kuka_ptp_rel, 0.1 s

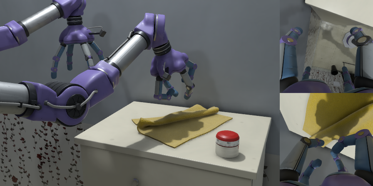R joints 64 4 53 31 -113 -40, 867 -342 94, 41 -15 -90, 31 95 -2, 38, tips 0 -23 177, 34 0 132, 0 35 179, -34 0 132. L joints 81 -14 32 60 -148 146, 772 70 159, 1 -3 -100, -32 -95 2, 195, tips 0 110 179, 110 0 179, 0 -110 179, -110 0 179. Camera -76 -865 404, 77 58 -27, 59 -80 -3

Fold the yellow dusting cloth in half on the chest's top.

R: PTP_REL {A1 -0.89, A2 -1.07, A3 2.15, A4 3.07, A5 -5.98, A6 6.05}
R: GRIP(37.9)
L: PTP_REL {A1 -0.02, A2 -0.01, A3 0.05, A4 0.03, A5 -0.06, A6 0.06}
